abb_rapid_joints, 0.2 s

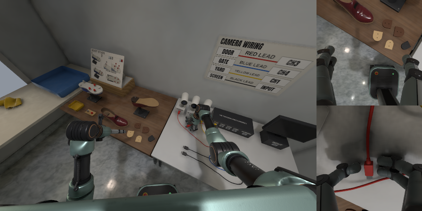R joints 29 9 51 19 -80 152, 565 -286 3, 4 17 -98, -94 -34 -9, 27, tips 0 -23 130, 12 21 130, -12 21 131. L joints -6 7 139 6 -108 95, 421 249 235, 42 0 -91, 0 -100 0, 126, tips 0 75 145, 12 -74 147, -12 -74 147. Torso joints 807. Base. Camera 130 -4 786, 65 -4 -76, -6 -100 0
T_ROB_R: MoveAbsJ [29.2,9.5,51.0,18.7,-79.7,152.0], vmax, fine, tool0;
T_ROB_R: g_MoveTo 26.9;
T_ROB_R: Set_thumb [0.0,-22.9,129.6];
T_ROB_R: Set_index [11.5,21.0,130.3];
T_ROB_R: Set_middle [-11.5,21.2,130.8];
T_ROB_L: MoveAbsJ [-5.6,6.5,138.5,6.0,-107.6,95.2], vmax, fine, tool0;
T_ROB_L: g_MoveTo 126.1;
T_ROB_L: Set_thumb [0.0,75.1,145.4];
T_ROB_L: Set_index [11.5,-74.0,146.6];
T_ROB_L: Set_middle [-11.5,-74.0,146.6];
Set_torso [807.1];
Set_base [0.0,0.0,0.0];

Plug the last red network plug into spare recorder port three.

T_ROB_R: MoveAbsJ [29.3,9.4,50.4,18.7,-79.2,151.8], vmax, fine, tool0;
T_ROB_R: g_MoveTo 18.5;
T_ROB_R: Set_thumb [0.0,-17.9,129.6];
T_ROB_R: Set_index [11.5,16.5,130.3];
T_ROB_R: Set_middle [-11.5,16.7,130.8];
T_ROB_L: MoveAbsJ [-5.5,6.4,138.4,5.9,-107.6,95.1], vmax, fine, tool0;
T_ROB_L: Set_index [11.5,-74.1,146.5];
T_ROB_L: Set_middle [-11.5,-74.1,146.5];
Set_base [0.1,-0.3,0.0];
